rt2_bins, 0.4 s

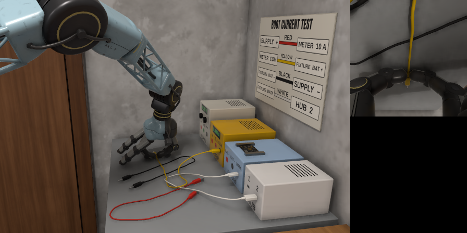R 866 277 806, 2 31 -95, -97 25 6, 3, tips 0 -15 158, 30 124 157, 0 12 161, -30 124 157. Camera 390 -631 1261, 50 82 -28, 85 -52 0

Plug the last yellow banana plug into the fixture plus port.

0 128 128 128 128 128 128 255 128 131 127 128 120 134 128 123 126 128 120 134
